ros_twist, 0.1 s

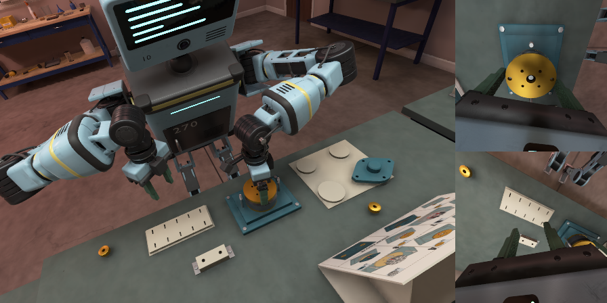R 392 -183 193, 0 0 -100, -62 78 0, 50. L 444 74 92, 0 0 -100, -98 22 0, 100. Base. Camera 883 -105 676, -72 18 -67, 37 91 -16

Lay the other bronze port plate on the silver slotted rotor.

right_twist: {linear: {x: 0.000, y: 0.000, z: 0.000}, angular: {x: 0.00, y: 0.00, z: 0.00}}
right_gripper: {position: 0.050}
left_twist: {linear: {x: 0.001, y: 0.000, z: -0.005}, angular: {x: 0.00, y: 0.00, z: 0.00}}
left_gripper: {position: 0.090}
cmd_vel: {linear: {x: 0.000, y: 0.000}, angular: {z: 0.00}}
